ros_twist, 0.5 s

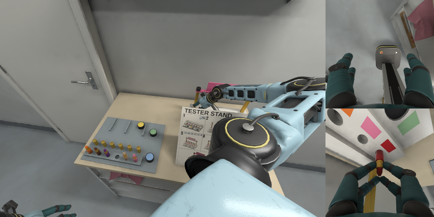R 306 -654 102, 47 -16 -87, 24 97 -5, 10, tips 19 -13 131, 19 13 131, -19 7 130, -19 -7 130. L 383 149 119, 0 0 -100, 0 -100 0, 112, tips 19 66 131, 19 -66 131, -19 -66 131, -19 66 131. Base. Head -50 45. Camera 104 -65 665, 45 -55 -70, -77 -64 0

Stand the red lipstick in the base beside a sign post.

right_twist: {linear: {x: -0.001, y: -0.001, z: -0.008}, angular: {x: 0.00, y: 0.00, z: 0.00}}
right_gripper: {position: 0.000}
right_thumb: {thumb_x: 0.000, thumb_y: 0.000, thumb_z: 0.000}
right_index: {index_x: 0.000, index_y: 0.000, index_z: 0.000}
right_middle: {middle_x: 0.000, middle_y: 0.000, middle_z: 0.000}
right_ring: {ring_x: 0.000, ring_y: 0.000, ring_z: 0.000}
left_twist: {linear: {x: 0.000, y: 0.000, z: 0.000}, angular: {x: 0.00, y: 0.00, z: 0.00}}
left_gripper: {position: 0.112}
left_thumb: {thumb_x: 0.000, thumb_y: 0.000, thumb_z: 0.000}
left_index: {index_x: 0.000, index_y: 0.000, index_z: 0.000}
left_middle: {middle_x: 0.000, middle_y: 0.000, middle_z: 0.000}
left_ring: {ring_x: 0.000, ring_y: 0.000, ring_z: 0.000}
cmd_vel: {linear: {x: 0.000, y: 0.000}, angular: {z: 0.000}}
head: {pan: 0.00, tilt: 0.00}
